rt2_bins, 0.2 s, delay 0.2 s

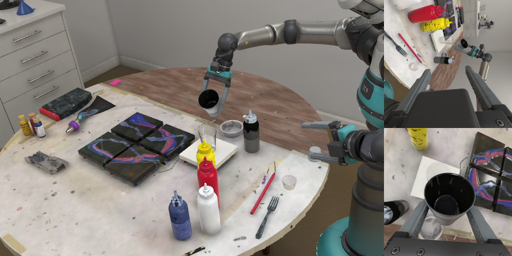R 519 -252 932, 38 24 -90, 81 -56 19, 64. L 301 191 1054, 43 -80 -41, 19 -36 91, 72. Camera 597 1051 1702, 0 -84 -55, -99 8 -11

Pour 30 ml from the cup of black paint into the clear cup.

0 128 127 127 127 128 128 67 128 128 128 128 128 128 25
